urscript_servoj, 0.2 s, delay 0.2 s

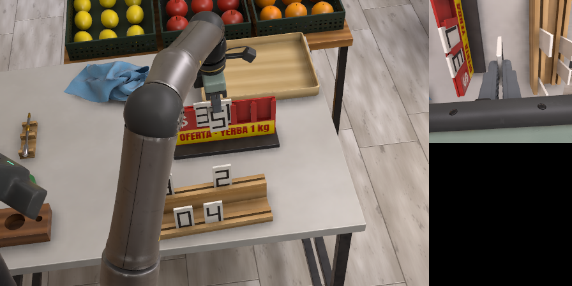R joints 38 23 17 89 -10 68 71, 515 -237 235, -1 -4 -100, -100 0 1, 5. Torso joints 469. Camera -630 -139 1356, 68 -5 -74, -13 -99 -6
servoj([0.6693, 0.4042, 0.2993, 1.5599, -0.1696, 1.1872, 1.2361])
rq_move(244)
set_torso([0.469])

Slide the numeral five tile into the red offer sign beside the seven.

servoj([0.6199, 0.6560, 0.2908, 1.1072, -0.2550, 1.3794, 1.2486])
rq_move(255)
